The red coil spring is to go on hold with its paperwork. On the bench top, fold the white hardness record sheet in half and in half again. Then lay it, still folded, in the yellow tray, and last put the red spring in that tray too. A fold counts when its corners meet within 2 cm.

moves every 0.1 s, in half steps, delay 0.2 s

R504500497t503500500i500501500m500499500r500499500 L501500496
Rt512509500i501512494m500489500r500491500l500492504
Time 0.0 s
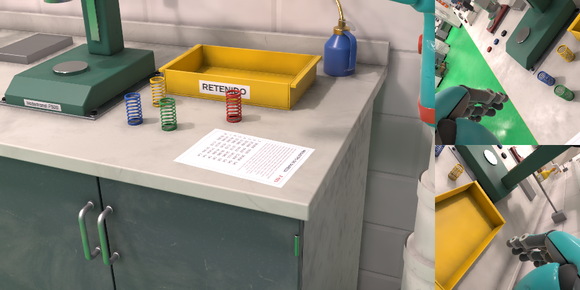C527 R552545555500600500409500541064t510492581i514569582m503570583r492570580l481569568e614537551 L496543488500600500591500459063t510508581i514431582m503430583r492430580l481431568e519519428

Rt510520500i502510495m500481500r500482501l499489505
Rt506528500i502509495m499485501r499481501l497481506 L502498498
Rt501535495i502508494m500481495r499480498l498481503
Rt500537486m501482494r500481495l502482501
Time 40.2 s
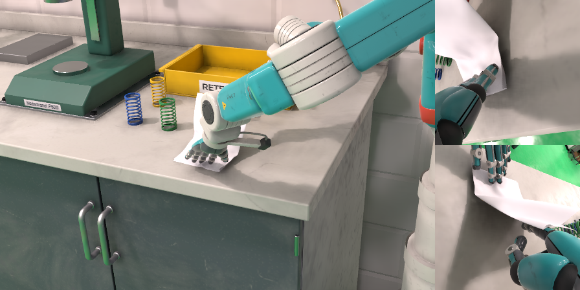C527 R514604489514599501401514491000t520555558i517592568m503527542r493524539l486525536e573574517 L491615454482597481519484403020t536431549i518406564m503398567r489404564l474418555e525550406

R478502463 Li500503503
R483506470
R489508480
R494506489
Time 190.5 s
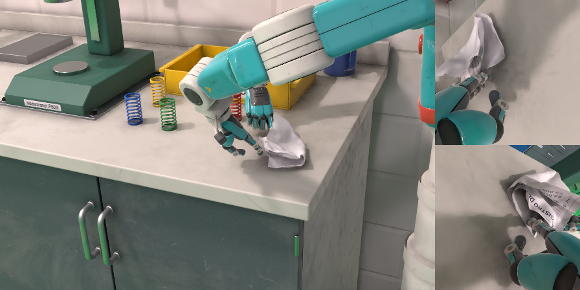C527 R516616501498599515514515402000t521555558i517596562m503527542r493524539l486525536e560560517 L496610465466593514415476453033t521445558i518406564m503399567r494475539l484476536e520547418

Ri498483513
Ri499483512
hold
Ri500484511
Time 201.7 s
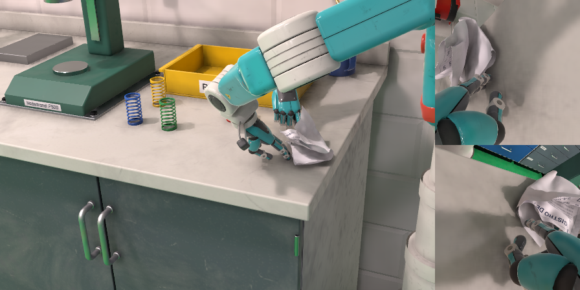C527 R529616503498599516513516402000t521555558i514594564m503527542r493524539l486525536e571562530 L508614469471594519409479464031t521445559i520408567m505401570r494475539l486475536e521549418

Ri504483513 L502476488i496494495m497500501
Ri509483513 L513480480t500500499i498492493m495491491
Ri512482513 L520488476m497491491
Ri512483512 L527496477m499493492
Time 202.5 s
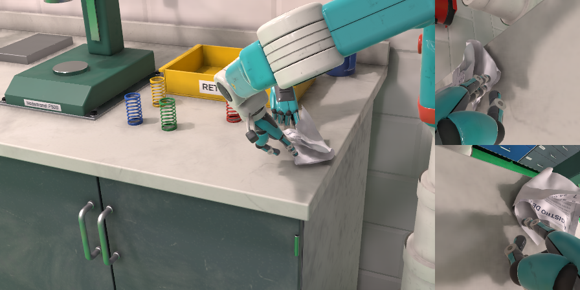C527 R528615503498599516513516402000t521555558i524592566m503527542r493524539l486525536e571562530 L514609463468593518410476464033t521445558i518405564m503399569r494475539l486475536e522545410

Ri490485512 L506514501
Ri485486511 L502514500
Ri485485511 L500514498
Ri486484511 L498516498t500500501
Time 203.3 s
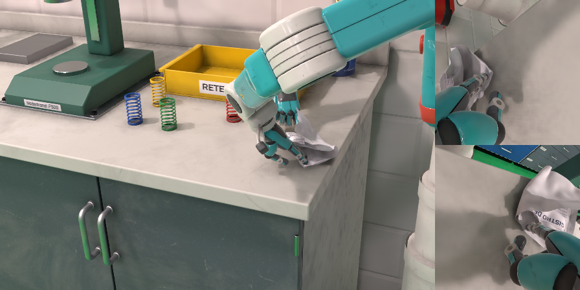C527 R529615503498599516514516402000t521555558i512593565m503527542r493524539l486525536e571562530 L514614463469593518410477464036t521445559i516403561m501396563r494475539l486475536e522548412

Ri507484512
Ri511483512
Ri512483512
Ri512484511 L502508500
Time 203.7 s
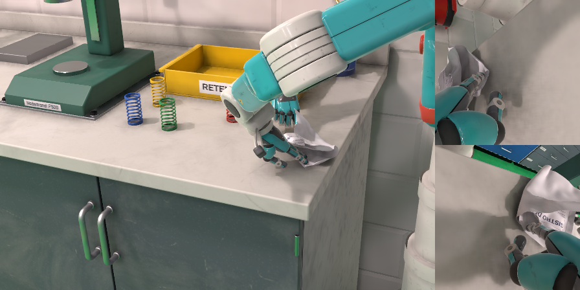C527 R528615503498599516513516402000t521555558i515593566m503527542r493524539l486525536e571562530 L514615463470594519409478464037t521445559i516401559m500395562r494475539l486475536e522548412

Ri511485511
Ri506486510 Li503506508
Ri500486511 Li506509510
Ri492486512 Li508511512
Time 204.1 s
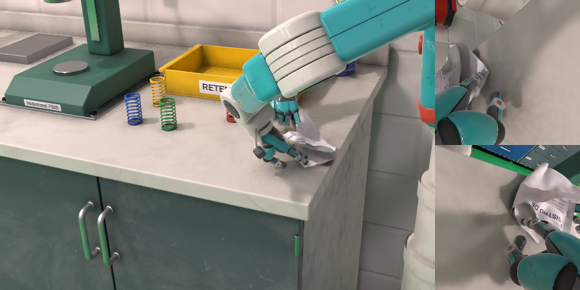C527 R528615503498599516512516402000t521555558i525593565m503527542r493524539l486525536e571562530 L514615463470594519409479464038t521445559i515401559m500394561r494475539l486475536e522548412

R507506503i487484512 Li510513513
R504500501i485484512 Li511516515
R500494500i485484511 Li512517514
R498492498i490485510 Li512517514
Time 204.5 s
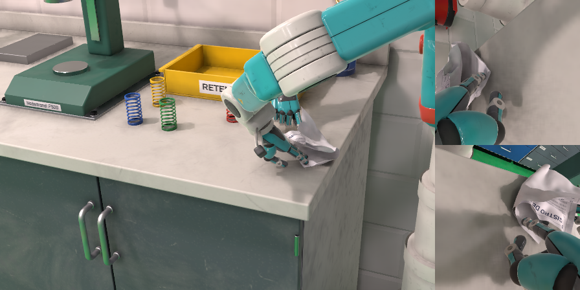C527 R529615503498599517513517402000t521555558i514591568m503527542r493524539l486525536e571562531 L515615463471594519409479463036t521445559i517403561m501395563r494475539l486475536e522548412

R494492499i494489507 L491510497i511518514
R484494499i503495504 L481510497
R474498500i508503498 L471510497
R469498499i510509493 L465510496i506517514
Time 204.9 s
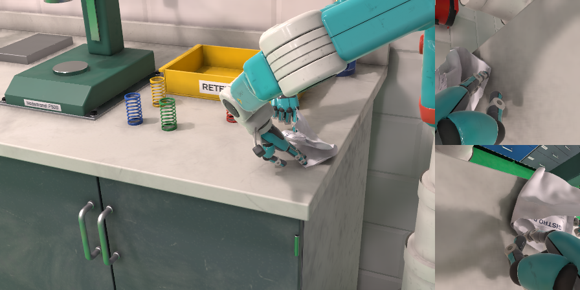C527 R527613503498598518513518403000t521555558i508583574m503527542r493524539l486525536e570561530 L513615463471594518409479463036t521445559i521403561m503396564r494475539l486475536e522548412

R469498497i514512488 L463510496i502516514
R469498497i507508492 L463510496i497515514
R469498499i501502498 L463508498i493515514
R471498499i496498503 L465508498i490515514
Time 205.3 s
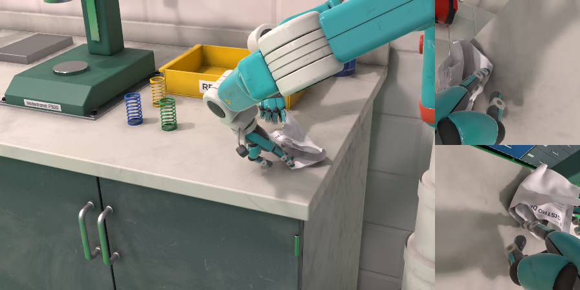C527 R519613503498598519513519403000t521555558i522595563m503527542r493524539l486525536e564560524 L505615463471594518409479464036t521445559i521403561m502395563r494475539l486475536e522549415

R478498500i496497503 L471508499i490515513
R490498500 Li492516513
Li497516513
R504498499 Li504514512
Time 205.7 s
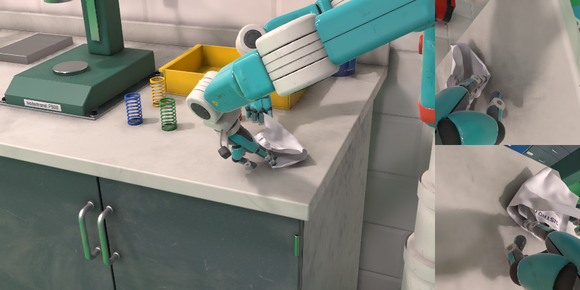C527 R515613503498598519513519403000t521555558i518592567m503527542r493524539l486525536e560558518 L501615463471594518409479464035t521445559i511405563m498396564r494475539l486475536e521550418

Li512512511
Li513510510
Li513508509
Li514508508
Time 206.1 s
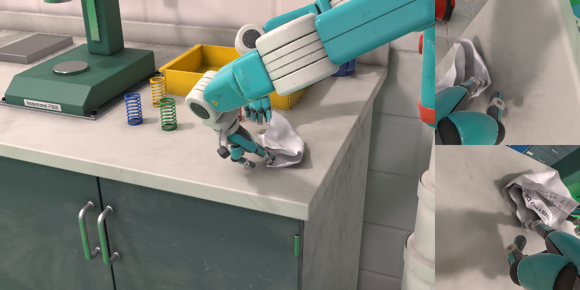C527 R515613503498598519513519403000t521555558i518592567m503527542r493524539l486525536e560558518 L501614463470594519409479464034t521445559i512406564m500396564r494475539l486475536e521550417

hold
Li514508507
Li514505504
Li515502500
Li515499496
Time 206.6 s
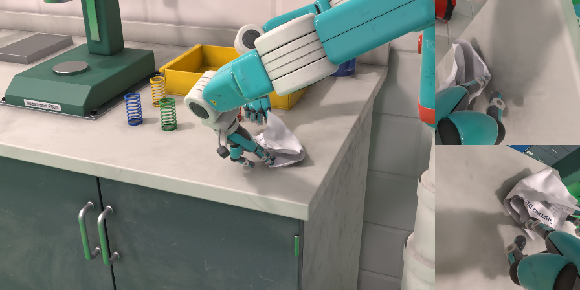C527 R515613503498598519513519403000t521555558i518592567m503527542r493524539l486525536e560558518 L501614463471594519409479463035t521445559i515404563m502396564r494475539l486475536e521550417

Li516498492
Li515498492
Li508500498
Li498503505m499505507
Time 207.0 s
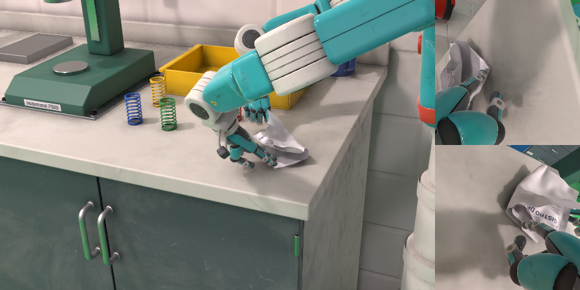C527 R515613503498598519513519403000t521555558i517592567m503527542r493524539l486525536e560558518 L500615463470594518410478463038t521445559i525400556m504394561r494475539l486475536e521550417

L502504500i492505509m499507509
Lt500500499i491506510m500508510
Li486511514m502507508
Li484514515m504505506
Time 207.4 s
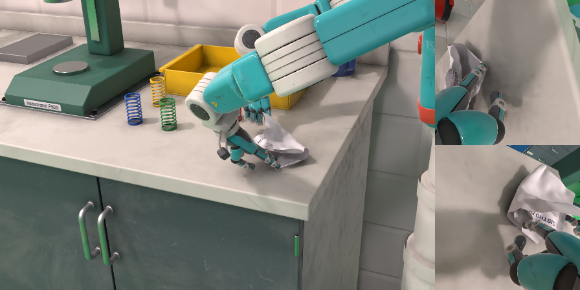C527 R515613503498598519513519403000t521555558i517592567m503527542r493524539l486525536e560558518 L501615462470594518409478464038t521445559i523400556m499395562r494475539l486475536e521550417

Li486514514m505504505
Li490515514
Li497516513
Li506515513
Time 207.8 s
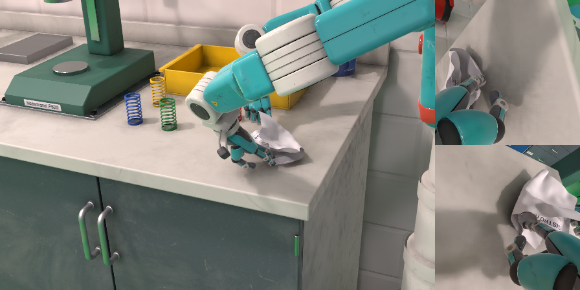C527 R515613503498598519513519403000t521555558i517592567m503527542r493524539l486525536e560558518 L501615463470594518409478464034t521445558i508405563m497396563r494475539l486475536e521550417

Li513514512m506502504
Li513512511
Li513511510
Li513509508
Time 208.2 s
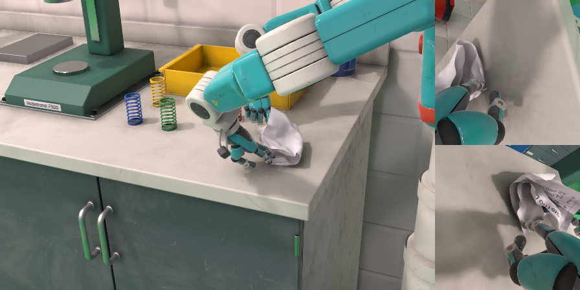C527 R515613503498598519513519403000t521555558i517592567m503527542r493524539l486525536e560558518 L501614463470594519409478464033t521445558i510407565m499396564r494475539l486475536e521550417

Li513508508
Li514508507
R508494499 Lt500500501i514507506
R512488498
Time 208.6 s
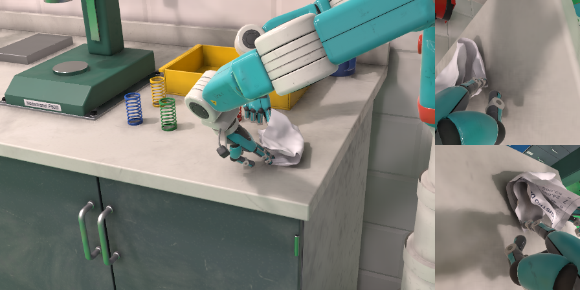C527 R515613503498598519513519403000t521555558i517592567m503527542r493524539l486525536e560558518 L500614463470594519410479463034t521445558i512405564m501396564r494475539l486475536e521550417

R515488493 L504506497i514508506
R518494487 Li513509507
R515504490 L501506496i513510507
R509510494 L501504496i513510508
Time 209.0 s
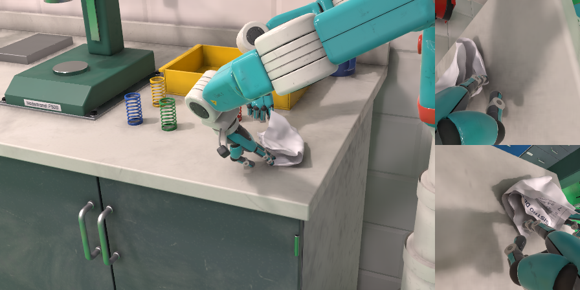C527 R517612501498598519513519403000t521555558i517592567m503527542r493524539l486525536e562559522 L501614463470594518410478463035t521445559i516405563m503396564r494475539l486475536e521550417

R506514497 Li513511509
R504516499 L502504498i511508507
R502516502 Li508507507
R505514503 L502504498i505507507
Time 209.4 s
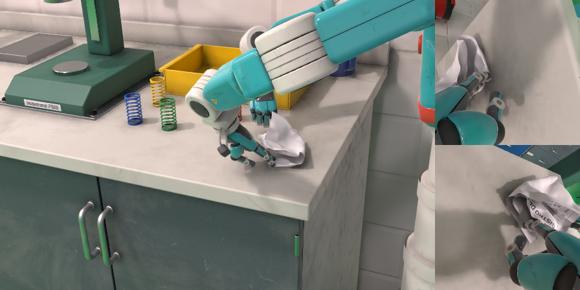C527 R518615501498598519513519403000t521555558i518594564m503527542r493524539l486525536e562560521 L501614463470594518410478463034t521445559i521405563m503397565r494475539l486475536e521550417

R504512501 Li501508508
Li498508509
R504506499 Li495508508
Li493506506
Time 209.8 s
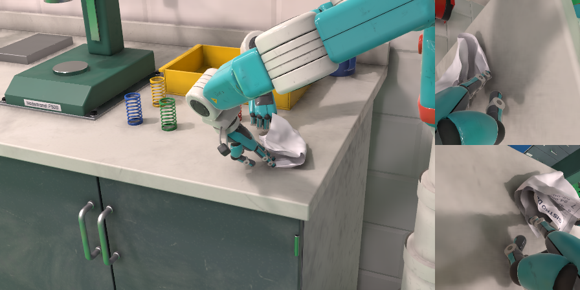C527 R518616501498598517513517402000t521555558i518598560m503527542r493524539l486525536e562561519 L501614463470594518410478464034t521445559i521405563m503397566r494475539l486475536e521550417

Li492503503
Li493504503
Li496504503
Ri499494508 Li501503503m504502502
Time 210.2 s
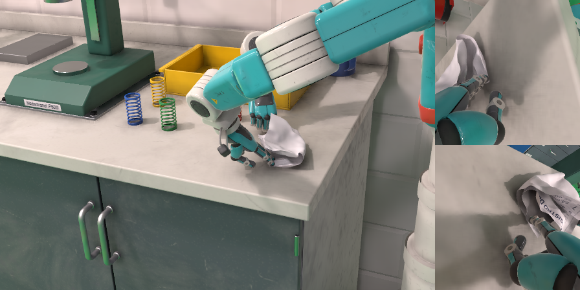C527 R518616501498599517513517402000t521555558i518598559m503527542r493524539l486525536e562561519 L501614463469594518409477464034t521445559i514405563m500397565r494475539l486475536e521550417

Li504501502m507501501
L502496500i504500501m509502501
L502488498i506501502m505504504
L495486497m500503503
L489486496i501501500m497501502
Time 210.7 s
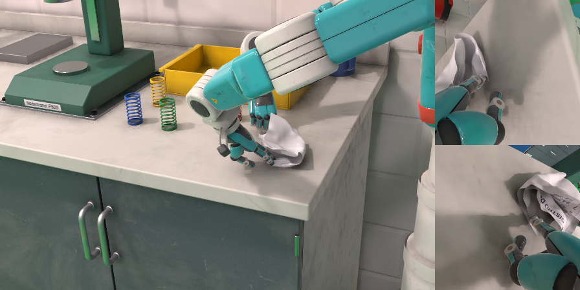C527 R518617502498599517513517402000t521555558i518599559m503527542r493524539l486525536e562561519 L501614463469593518410477464034t521445559i517405563m506397565r494475539l486475536e521549416

L479486495500496502500i499500500m497500500
L471484495500490502500
L477484496501484504500m499500500
L492488499
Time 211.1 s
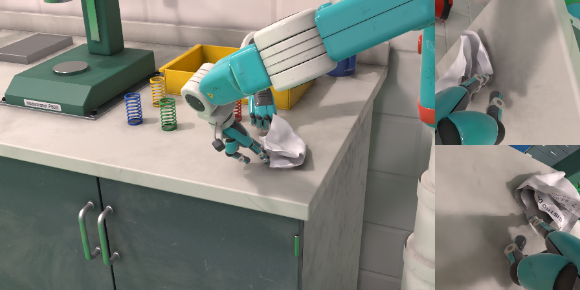C527 R518617501498599517513517402000t521555558i518599559m503527542r493524539l486525536e562561519 L497611462467593517411476462033t521445559i518405564m503399567r494475539l486475536e521548417

L502494500500494502500
hold
hold
R504498499500500500500
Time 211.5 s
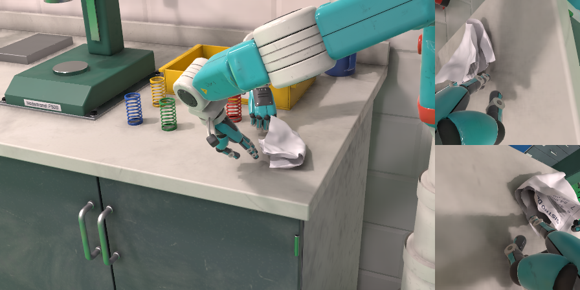C527 R518617501498599517513517402000t521555558i518599559m503527542r493524539l486525536e562561520 L494609461465592515414474456033t521445559i518405564m503399567r494475539l486475536e521547416

hold
hold
hold
hold
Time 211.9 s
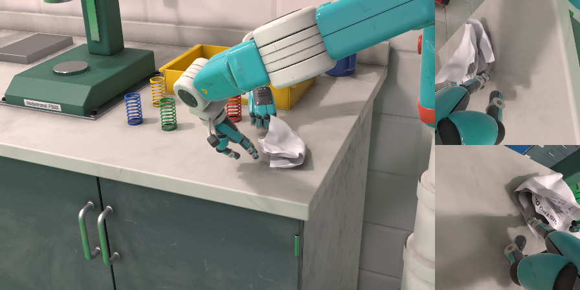C527 R518616501498599516513516402000t521555558i518597561m503527542r493524539l486525536e562561519 L494609461465592515414474456033t521445559i518405564m503399567r494475539l486475536e521547416

R506502501504500501500 L502490502500490502500
R507504503505500503500 L501484504500482502500
L502478514499480504500
R506504501 L506474523499482504500
L507474533
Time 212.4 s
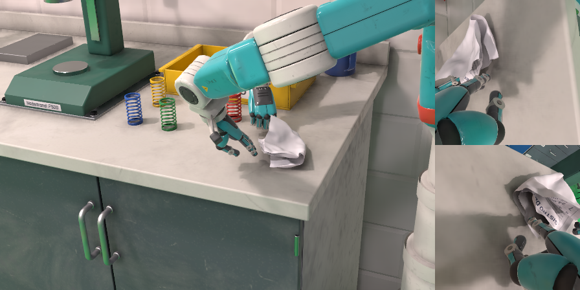C527 R518616501497599517513517402000t521555558i517598560m503527542r493524539l486525536e562561520 L494607462463592512418474449033t521445559i518405564m503399567r494475539l486475536e521546415

L508478535500496500500
L508486523
hold
hold
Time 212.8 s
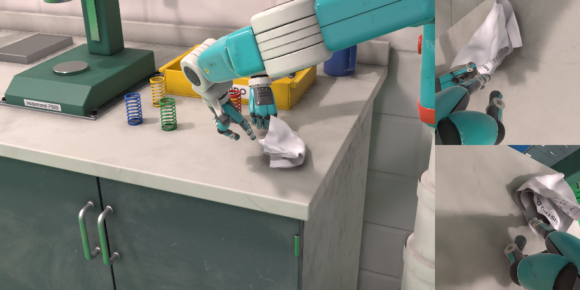C527 R518616501497599516513517402000t521555558i517598560m503527542r493524539l486525536e562561520 L495603468461592509422472444033t521445559i518405564m503399567r494475539l486475536e520544417

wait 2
Lm500505505
Lm500515512
Lm500518513
Lm499520511
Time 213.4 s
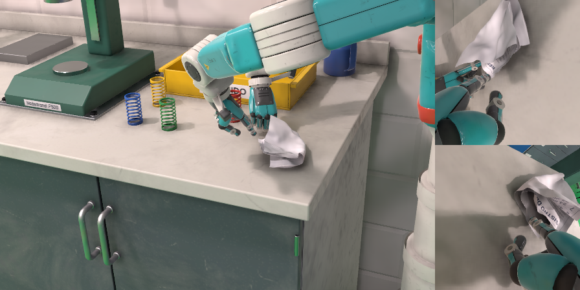C527 R518616501497599516513517402000t521555558i517598560m503527542r493524539l486525536e562561520 L495602469461592509422472444032t521445559i518405564m503402570r494475539l486475536e520544417

Lm499521508
Lm499521505
Lt500500499m500522502
Lm501521499
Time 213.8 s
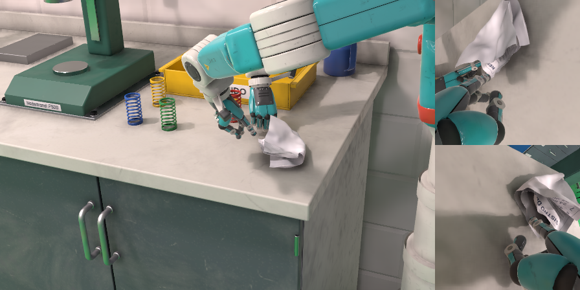C527 R518616501497599516513517402000t521555558i517598560m503527542r493524539l486525536e562561520 L495602469461592509422472444019t521445559i518405564m502427584r494475539l486475536e520544417

Lm501521497
Lm501520494
Lm501518492
Lm500517490
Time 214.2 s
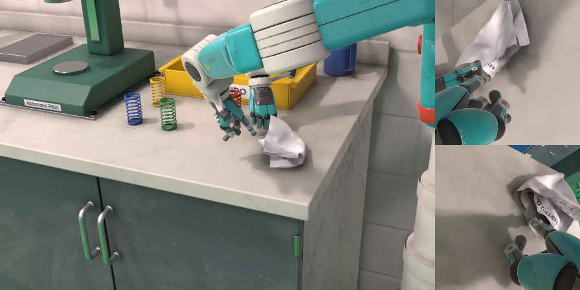C527 R518616501497599516513517402000t521555558i517598560m503527542r493524539l486525536e562561520 L495602469461592509422472444005t521445558i518405564m503454584r494475539l486475536e520544417

Lm500515488
L505500503498502498500m500513487
L505504507493506493500m500509487
L508506511490508487500m500505490
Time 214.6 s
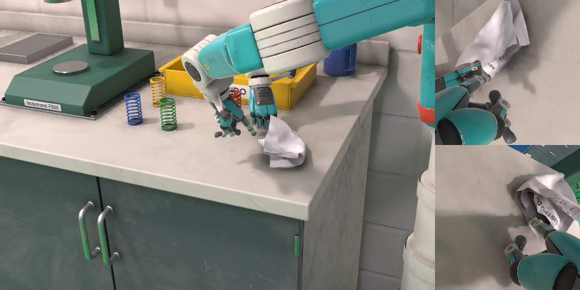C527 R518616501497599516513517402000t521555558i517598560m503527542r493524539l486525536e562561520 L495602469461592509422472444000t521445558i518405564m503476571r494475539l486475536e519544418

L508506511488508486500m500502492
L508506511488508486500m500500493
L508506511488508486500m500499494
L508508513486508486500m500498495
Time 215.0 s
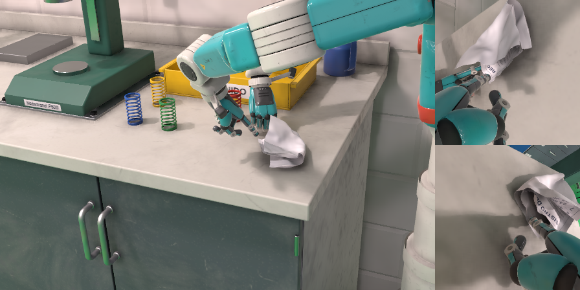C527 R518616501497599516513517402000t521555558i517598560m503527542r493524539l486525536e562561520 L496604471470595504417476450000t521445558i518405564m503483558r494475539l486475536e519546425

L510510515485510484500m500497495
L514508514488508486500m500497495
L520504511492506491500m500497495
L526504510495504497500m500497495
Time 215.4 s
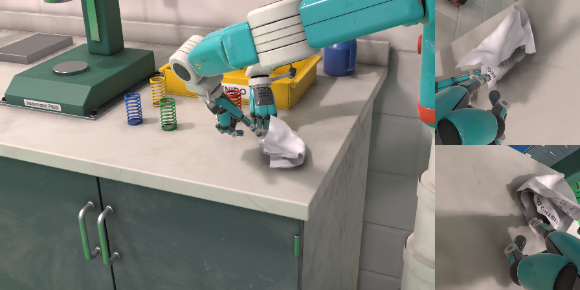C527 R518616501497599516513517402000t521555558i517598560m503527542r493524539l486525536e562561520 L497607474482598495411481459000t521445558i518405564m503479549r494475539l486475536e520548437

L528504508m500496496
L528502508m500496496
L528500508
L528502508
